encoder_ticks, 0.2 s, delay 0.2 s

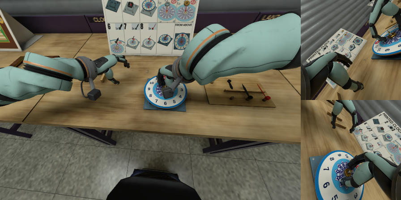R joints 134 58 -95 124 91 -67 93, 508 -10 42, 0 0 -100, 86 50 0, 37, tips 13 15 104, 20 65 105, 6 64 105. L joints 72 83 -36 137 67 -66 76, 549 155 62, 36 -19 -91, -82 41 -41, 60, tips 13 -3 104, 18 -75 105, 4 -75 105. Torso joints 76. Base. Camera 274 10 324, 53 8 -84, 10 -99 -4
3578,2706,963,3458,3085,1284,3110,37,13,15,104,20,65,105,6,64,105,2864,2993,1637,3609,2810,1295,2910,60,13,-3,104,18,-75,105,4,-75,105,76,0,0,2048

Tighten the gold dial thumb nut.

3577,2703,964,3453,3086,1285,3106,36,13,15,104,20,64,105,6,65,105,2863,2993,1637,3609,2810,1295,2909,60,13,-3,104,18,-76,105,4,-74,105,76,0,0,2048
